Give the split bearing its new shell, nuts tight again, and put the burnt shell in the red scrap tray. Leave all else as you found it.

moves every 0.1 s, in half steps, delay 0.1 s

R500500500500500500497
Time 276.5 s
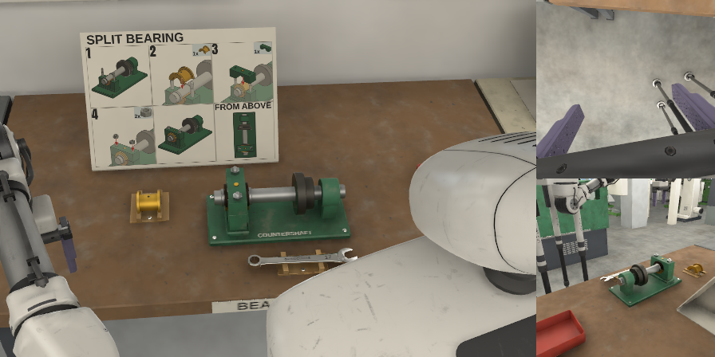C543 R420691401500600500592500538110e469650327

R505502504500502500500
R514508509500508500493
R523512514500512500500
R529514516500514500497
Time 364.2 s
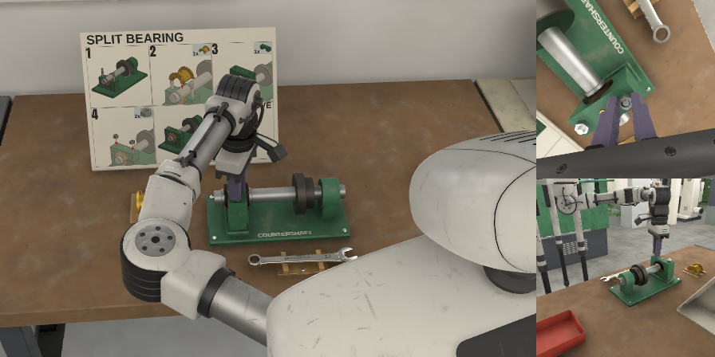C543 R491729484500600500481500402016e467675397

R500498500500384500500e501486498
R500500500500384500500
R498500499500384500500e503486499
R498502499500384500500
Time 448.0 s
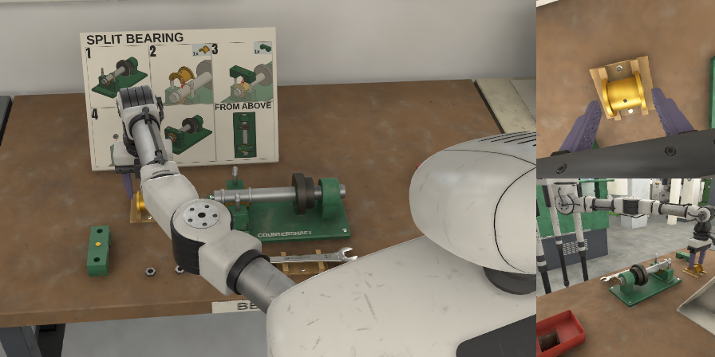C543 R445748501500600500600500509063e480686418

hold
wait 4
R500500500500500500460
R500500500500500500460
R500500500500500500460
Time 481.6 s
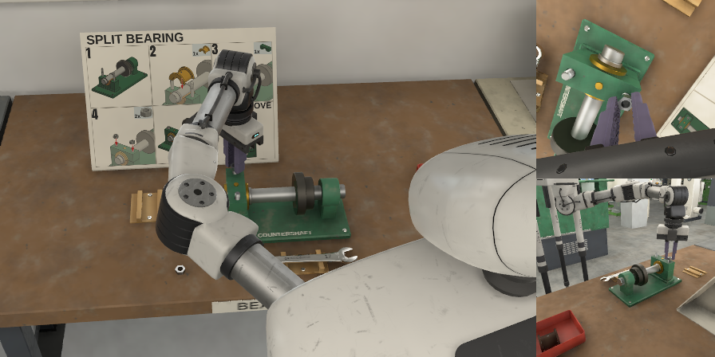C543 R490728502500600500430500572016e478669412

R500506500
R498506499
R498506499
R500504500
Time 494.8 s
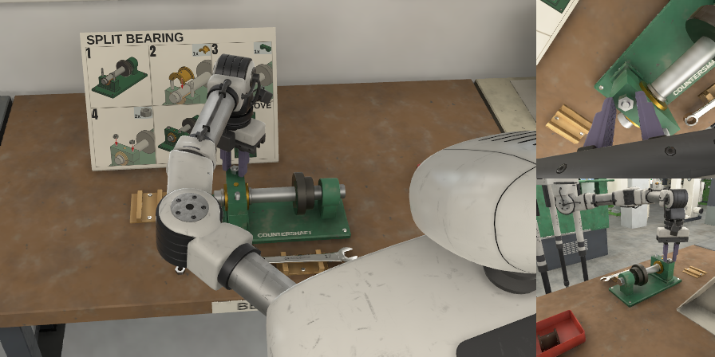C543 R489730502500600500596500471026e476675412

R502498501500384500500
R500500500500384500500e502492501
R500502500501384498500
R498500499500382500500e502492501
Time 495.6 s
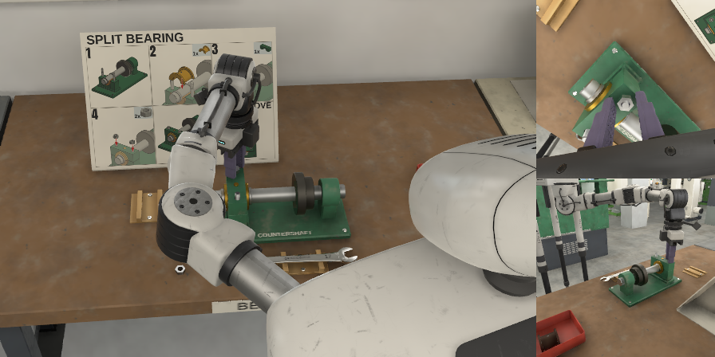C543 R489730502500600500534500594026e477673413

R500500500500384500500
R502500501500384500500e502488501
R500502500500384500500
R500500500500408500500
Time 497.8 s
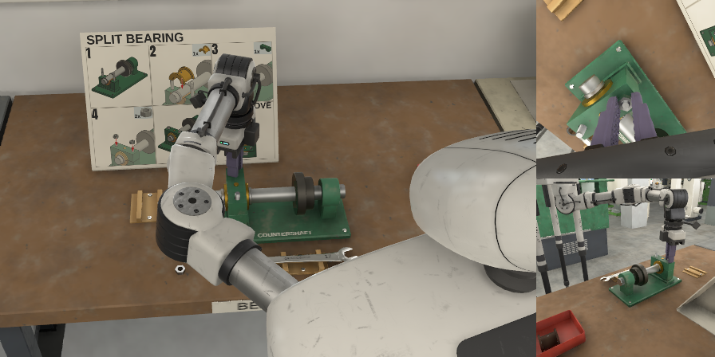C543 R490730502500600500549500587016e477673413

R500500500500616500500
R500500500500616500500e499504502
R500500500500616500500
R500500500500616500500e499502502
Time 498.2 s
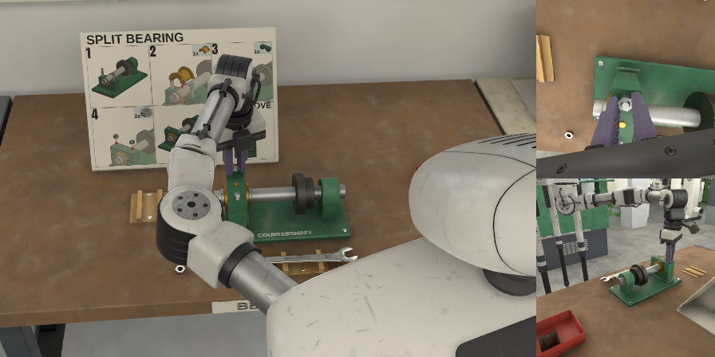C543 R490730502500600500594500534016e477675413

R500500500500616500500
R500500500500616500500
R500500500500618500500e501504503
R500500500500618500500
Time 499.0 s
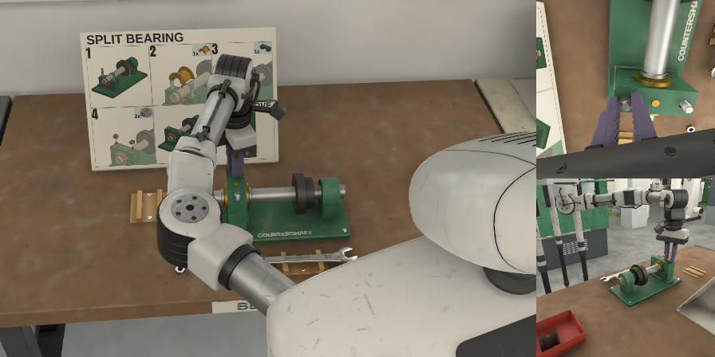C543 R490730502500600500520500402016e476677413

R500498500500616500500
R500498500500616500500e500498500
R500498500500616500500
R500498500500616500500e500500500
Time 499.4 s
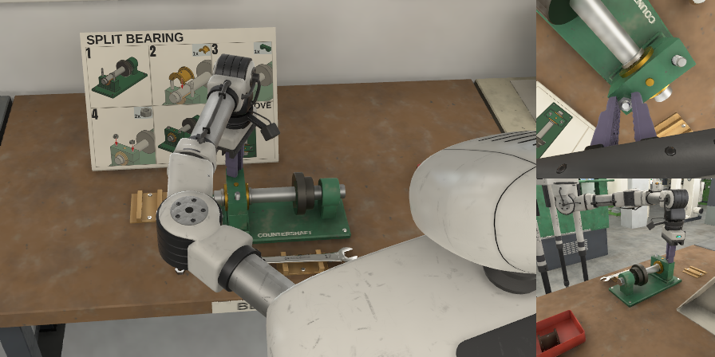C543 R490730502500600500444500417016e476678413

R500498500500616500500
R500498500500592500500
R500498500500550500500
hold
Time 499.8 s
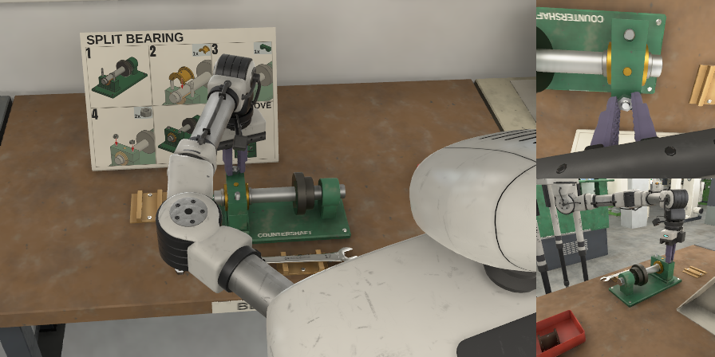C543 R490730502500600500404500473016e476679413

hold
hold
R500498500500500500515
R500498500500500500510
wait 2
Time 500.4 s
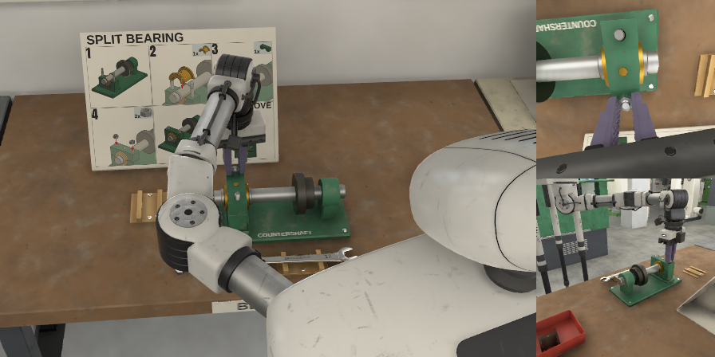C543 R490730502500600500403500475020e476679413

hold
R500502500
R500502500500476500500e499494497
R500502500500434500500
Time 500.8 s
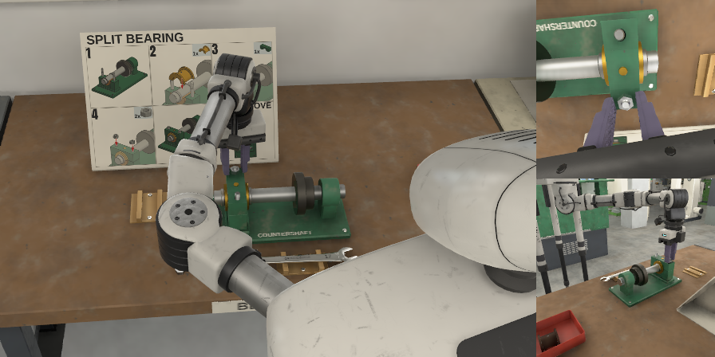C543 R490730502500600500403500475026e476679413

R498500499500398500500e500494500
R499500502500386500500
R499498502500384500500e501494498
R502500501500384500500
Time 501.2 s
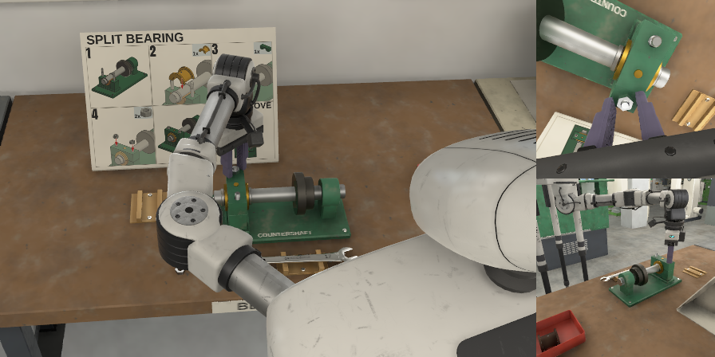C543 R489730502500600500433500426026e476678413

R501500498500384500500e499494497
R501500498500384500500
R500498500500384500500e501492498
R500500500500384500500
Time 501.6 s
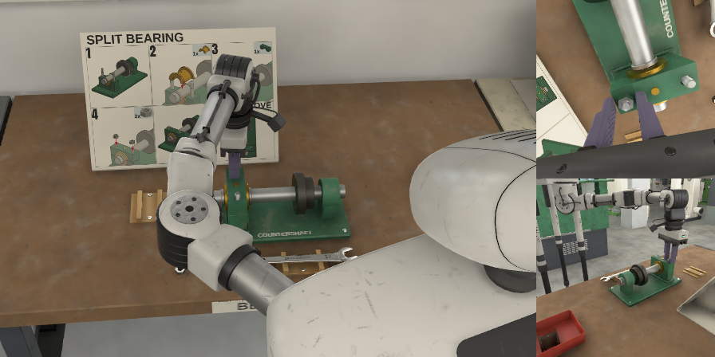C543 R489730502500600500507500400026e476677413

R500500500500384500500e500492500
R500500500500384500500
R500500500500384500500e501492503
R500502500500384500500
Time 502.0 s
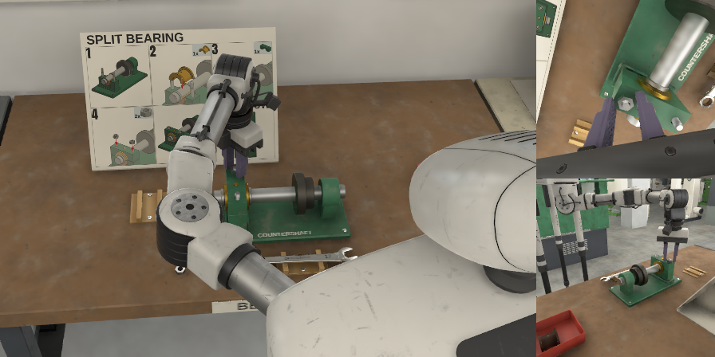C543 R489730502500600500583500444026e476676413

R500500500500382500500e502492501
R500500500500382500500
R500500500500384500500
R500500500500384500500e501492503
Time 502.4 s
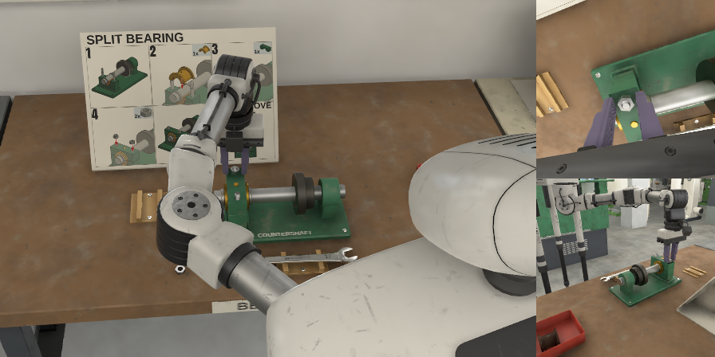C543 R489730502500600500599500512026e477675413

R500500500500384500500
R500498500500384500500e502488501
R500502500501384498500
R500500500500384500500e500490500
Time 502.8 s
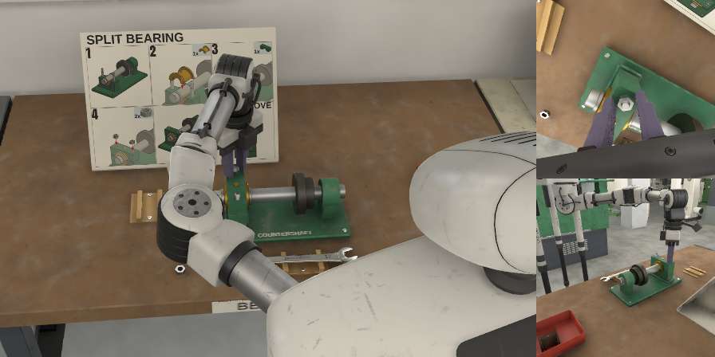C543 R490730502500600500561500580026e477674413

R500500500500384500500
R500498500500384500500e502488501
R500500500500384500500
R500500500500384500500e503488499
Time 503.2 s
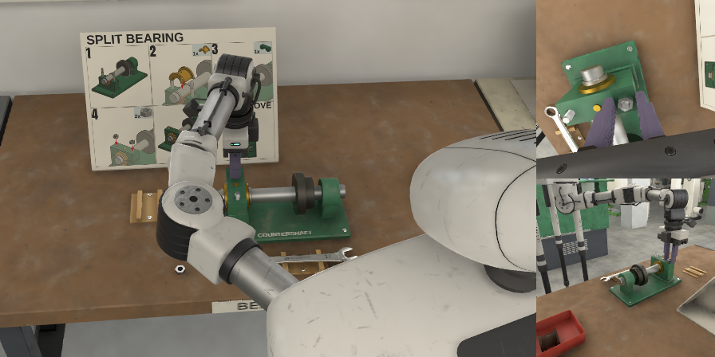C543 R490730502500600500485500599026e477672413

R502500501500408500500
R500500500500450500500
hold
hold
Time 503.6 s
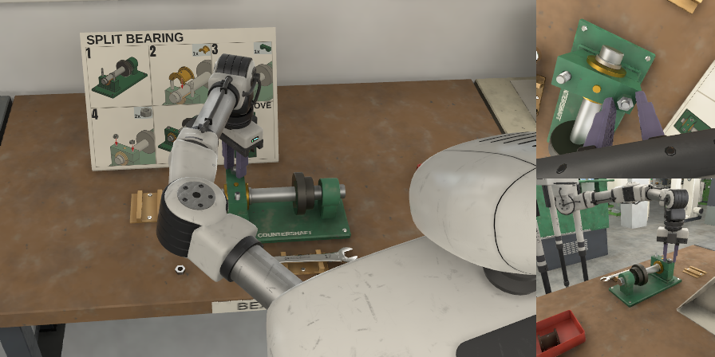C543 R490730502500600500430500572026e477671413

R500500500500502500474
hold
hold
hold
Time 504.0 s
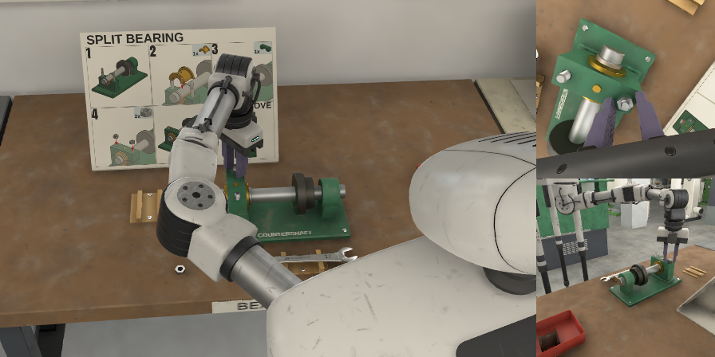C543 R490730502500600500430500572026e477671413

hold
hold
hold
hold
hold
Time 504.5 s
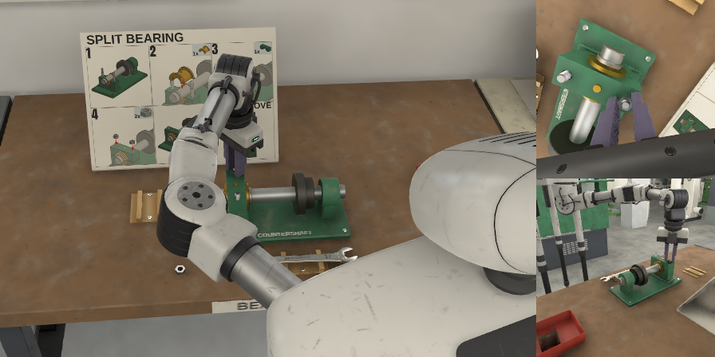C543 R490730502500600500430500572016e477671413

hold
R500500500502524501500
R500500500502566501500
R500500500500600500500e498506499
R498500499500614500500
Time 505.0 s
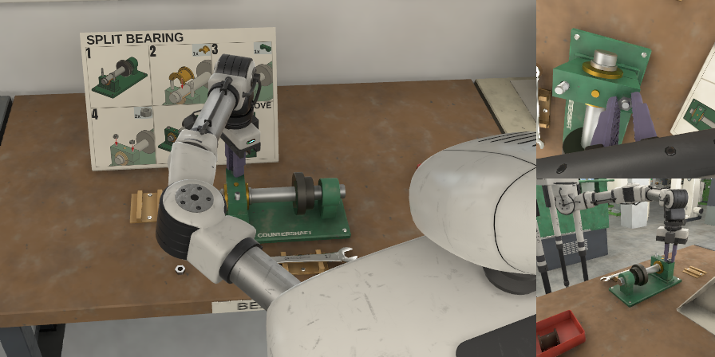C543 R490730502500600500453500588016e477672413

R498500499500616500500e498504499
R498500499500616500500
R498500499500616500500e500504500
R498500499500616500500
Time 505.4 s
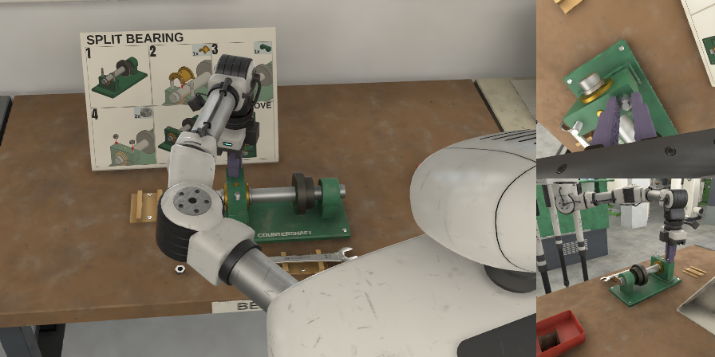C543 R490730502500600500531500595016e477673413

R498500499500616500500
R500500500500616500500e499504502
R500500500500616500500
R500500500500616500500
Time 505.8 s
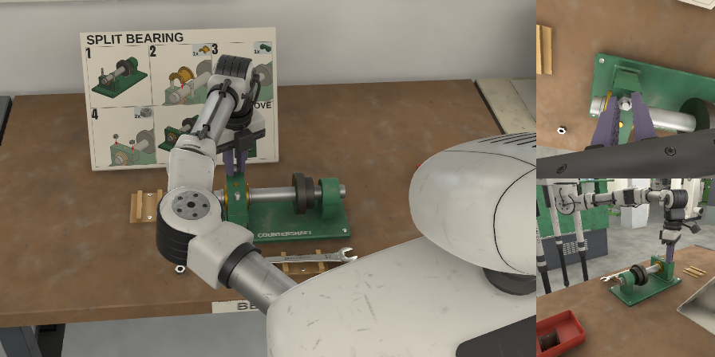C543 R490730502500600500590500543016e476675412

R500500500500616500500e500504500
R500500500500616500500
R500500500500616500500
R500500500500616500500e500504500
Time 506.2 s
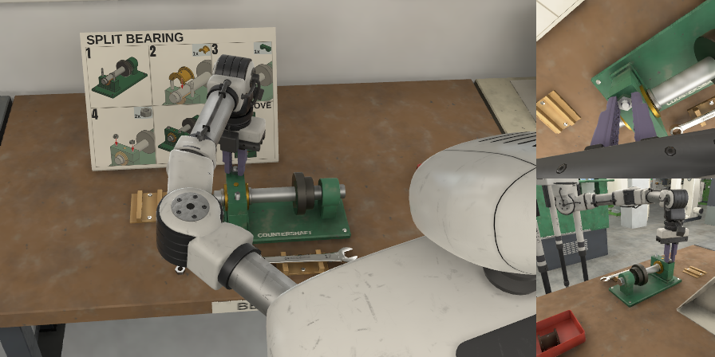C543 R489730502500600500590500456016e476676413

R500500500500616500500
R500500500500616500500e500500500
R500500500500616500500
R500500500500618500500e500502500
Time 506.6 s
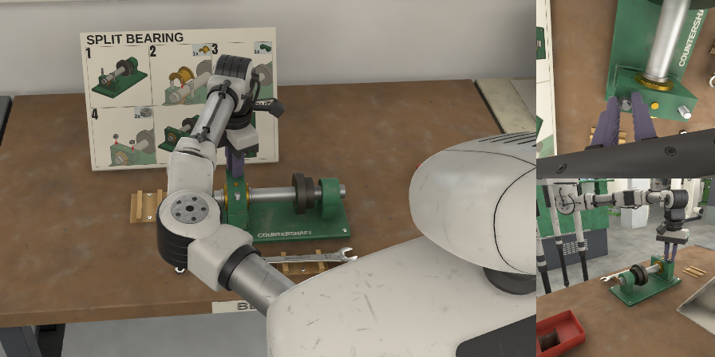C543 R489730502500600500531500405016e476677413

R500500500500618500500
R500500500500616500500e498502499
R500500500500616500500
R501500498500616500500e499500497
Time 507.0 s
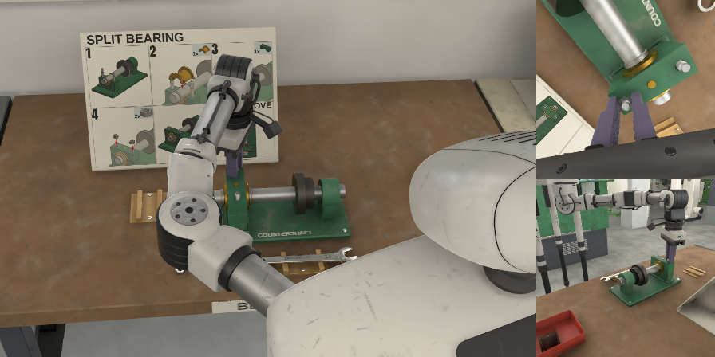C543 R489730502500600500461500408016e476678413

R501500498500616500500
R501500498500616500500e499502497
R501500498500592500500
R501500498500550500500
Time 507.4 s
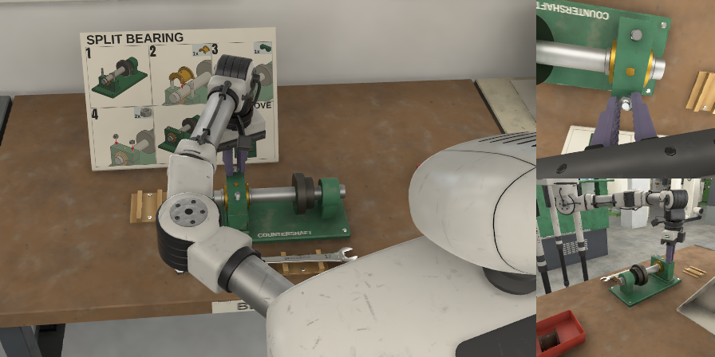C543 R490731502500600500407500463016e476678413

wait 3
R501500498500498500515
R501500498500498500510
hold
hold
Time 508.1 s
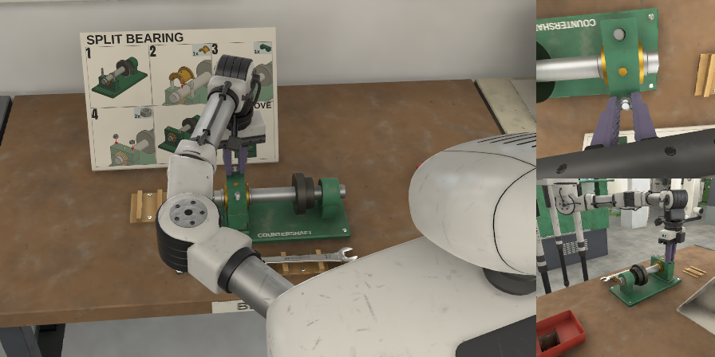C543 R490731502500600500403500476016e476679413

hold
hold
hold
hold
R500500500500476500500
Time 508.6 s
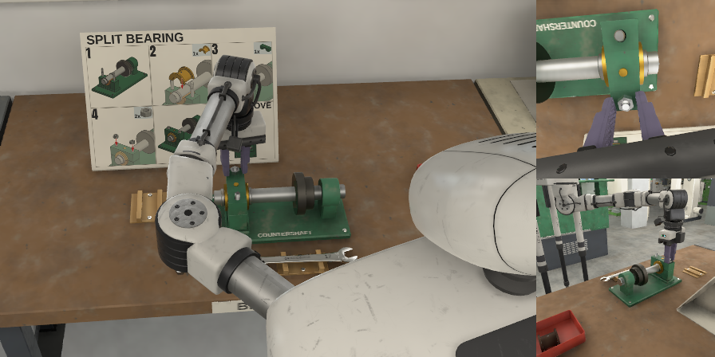C543 R490731502500600500403500475026e476679413

R498500499500434500500e500494500
R500500500500400500500
R500500500500386500500e500494500
R502500501500384500500
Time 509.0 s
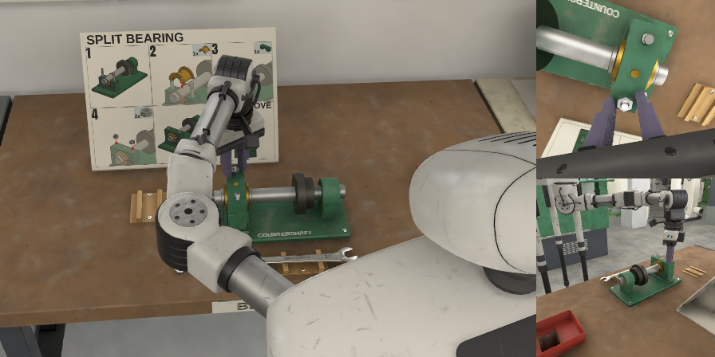C543 R490731502500600500433500426026e476678413

R499500502500384500500e500494500
R500500500500384500500
R500500500500384500500e501494498
R500500500500384500500
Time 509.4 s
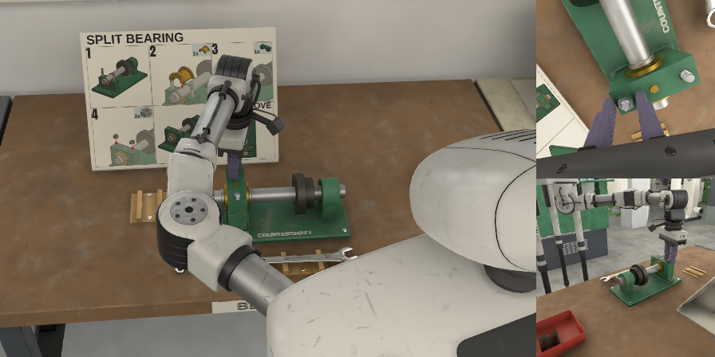C543 R490731502500600500497500400026e476677413

R500500500500382500500e500494500
R500500500500382500500
R500500500500384500500e500492500
R500500500500384500500
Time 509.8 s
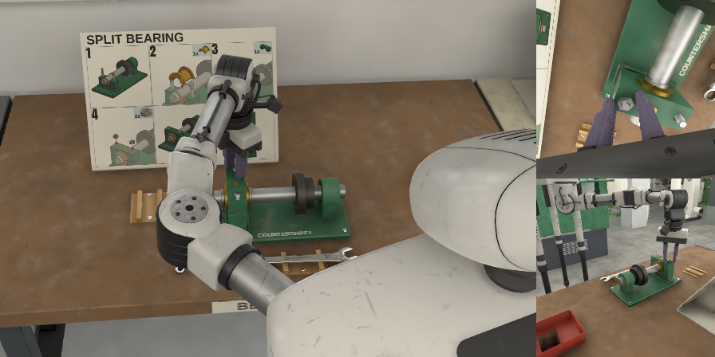C543 R490731502500600500570500429026e476676413

R500498500500384500500e501492498
R500500500500384500500
R500500500500384500500e500492500
R500500500500384500500
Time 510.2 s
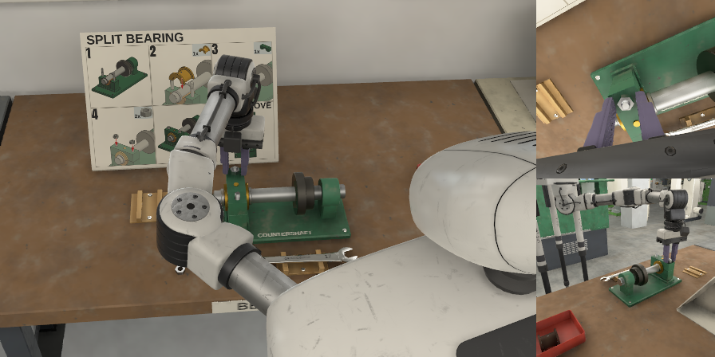C543 R489731502500600500599500511026e476675413

R500500500500384500500e501490498
R500502500500384500500
R500500500500384500500e501490498
R500498500500384500500
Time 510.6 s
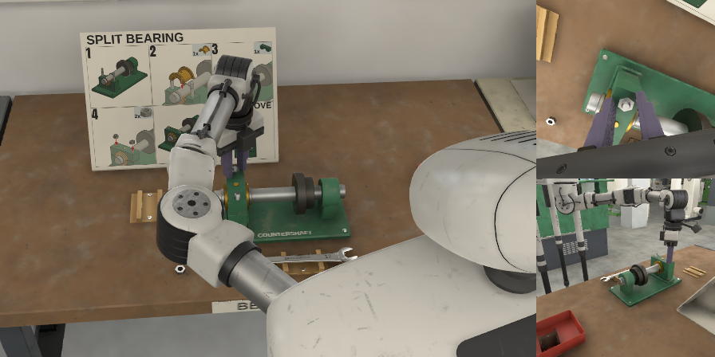C543 R489731502500600500568500573026e477674413

R500498500500384500500e501490498
R500500500500384500500
R500500500500384500500e503490499
R500500500500384500500
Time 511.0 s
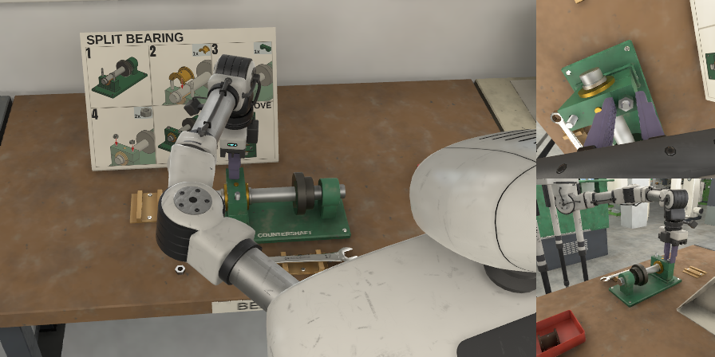C543 R490731502500600500485500599026e477672413

R499500502500384500500e501490498
R500500500500408500500
R500500500500450500500
hold
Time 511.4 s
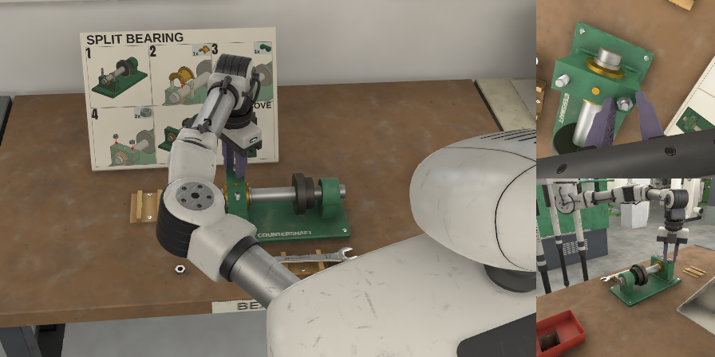C543 R489730502500600500432500573026e477671413

hold
R500500500500502500474
hold
hold
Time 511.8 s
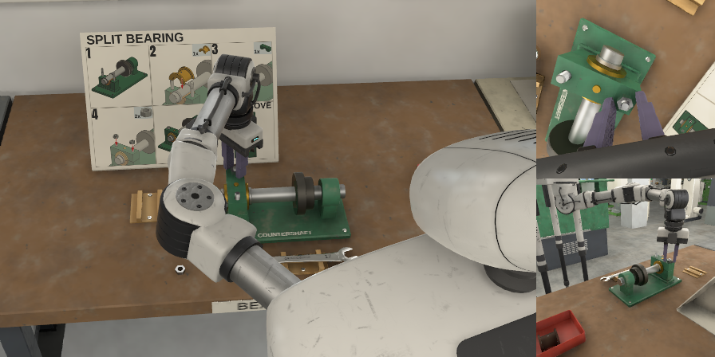C543 R489730502500600500430500572026e477671413

hold
hold
hold
hold
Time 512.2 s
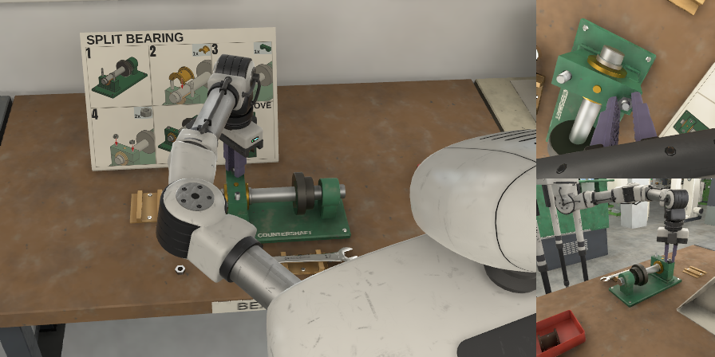C543 R490730502500600500430500572016e477671413

hold
R500500500502522501500
R500500500502562501500
R500500500500594500500e499504497
R500500500500606500500
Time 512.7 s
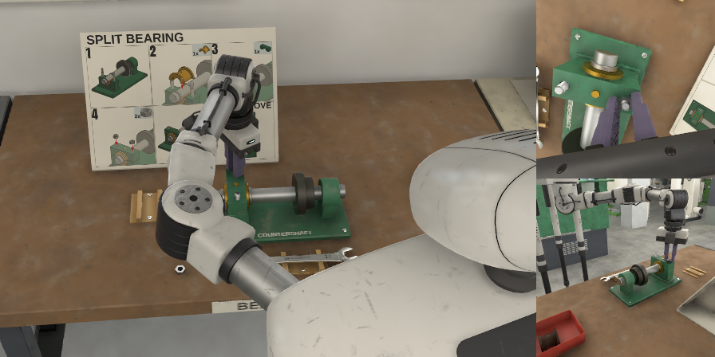C543 R490730502500600500452500588016e477672413

R500500500500608500500
R500500500500610500500e500506500
R500500500500610500500
R500500500500610500500e500504500
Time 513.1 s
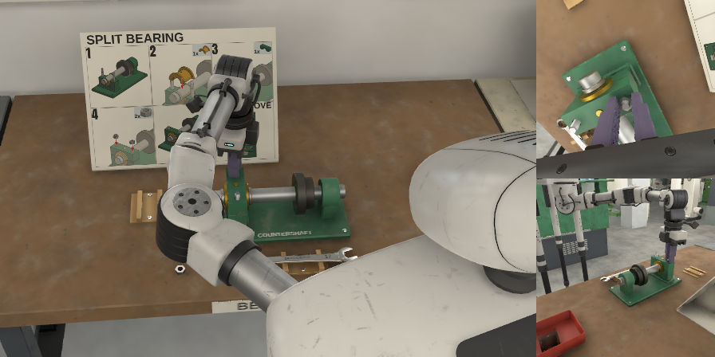C543 R490731502500600500534500594016e477673413

R500500500500608500500
R500500500500608500500e500504500
R500502500500608500500
R500502500500610500500e500504500
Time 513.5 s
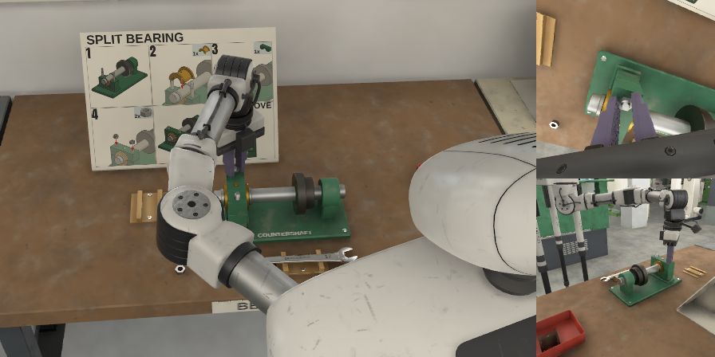C543 R490731502500600500589500546016e477675413

R500502500500610500500
R500502500500610500500e499504502
R500502500500608500500
R500502500500608500500e500502500
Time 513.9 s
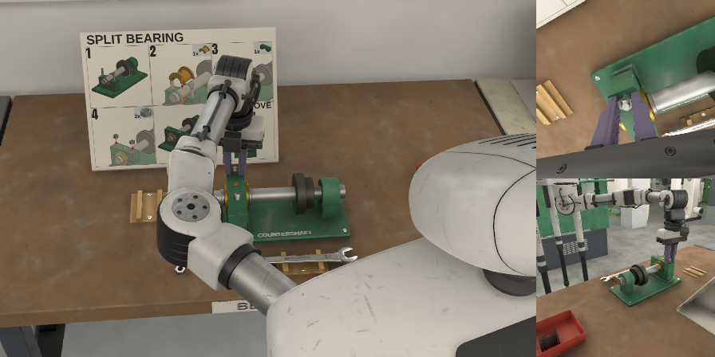C543 R490731502500600500598500481016e476676413

R500502500500610500500
R500500500500610500500
R500500500500586500500e499502502
R500500500500546500500
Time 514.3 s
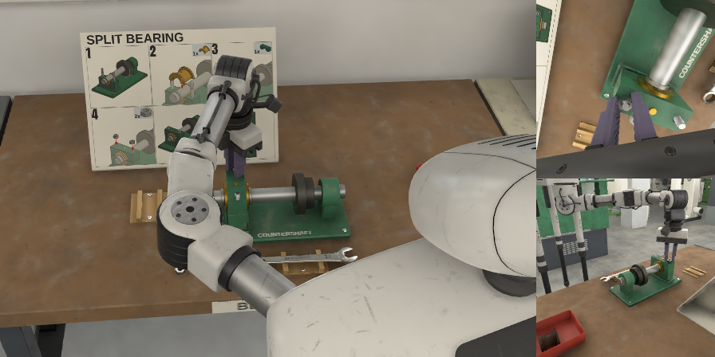C543 R490731502500600500559500419016e476677413

hold
hold
hold
R500500500500518500500
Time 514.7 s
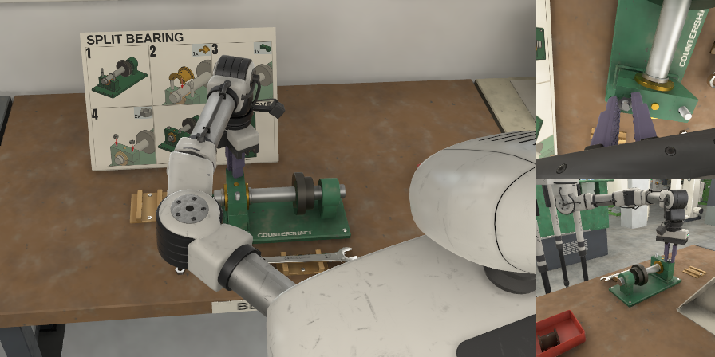C543 R490731502500600500549500413016e476677413

R500500500500536500500
R500500500500530500500
hold
R500500500500502500500
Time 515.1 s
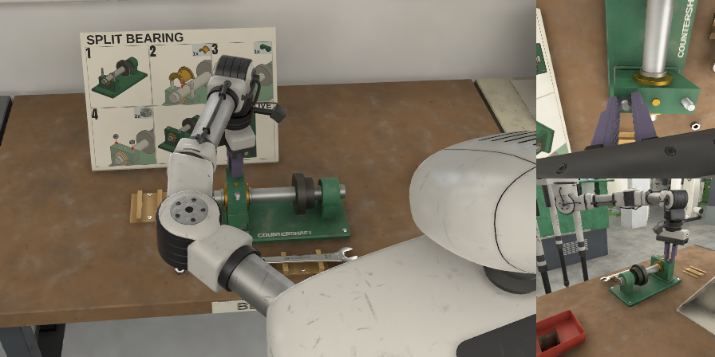C543 R490731502500600500533500406016e476677413

hold
hold
R500500500500520500500
R500502500500536500500
R500502500500530500500
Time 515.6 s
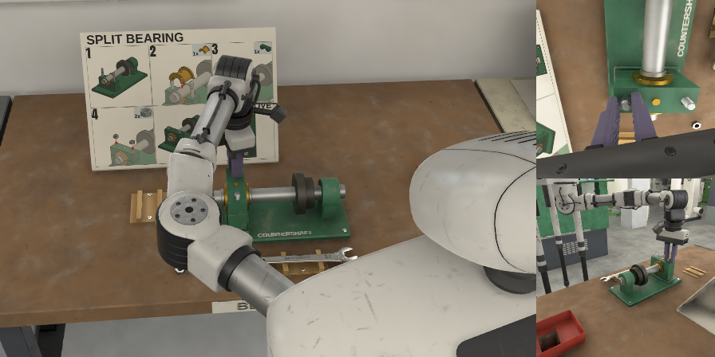C543 R490731502500600500525500403016e476678413

hold
hold
hold
R500502500500520500500e500494500
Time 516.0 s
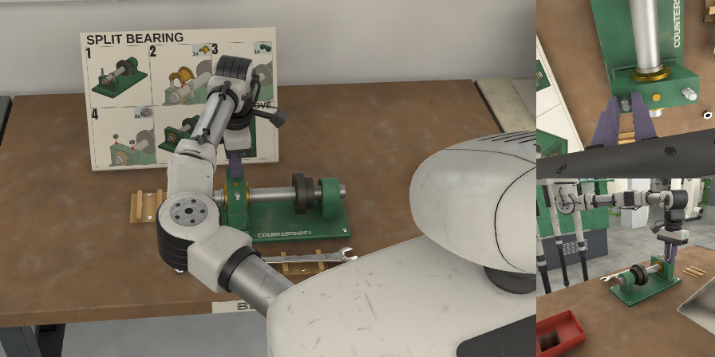C543 R490731502500600500516500401016e476678413

R500502500500536500500
R500502500500530500500
hold
R500502500500502500500
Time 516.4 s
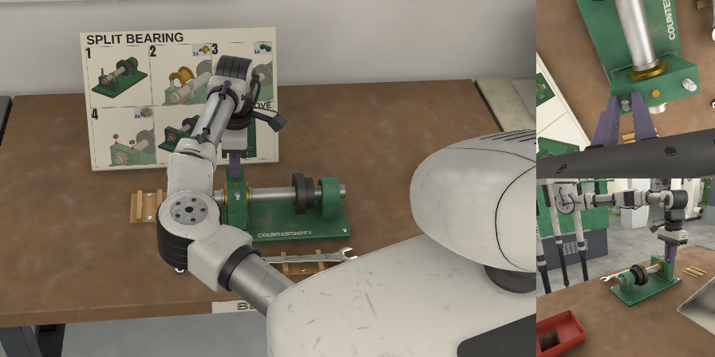C543 R490731502500600500499500400016e476677413

hold
hold
R499500502500520500500
R499500502500536500500
R499500502500530500500
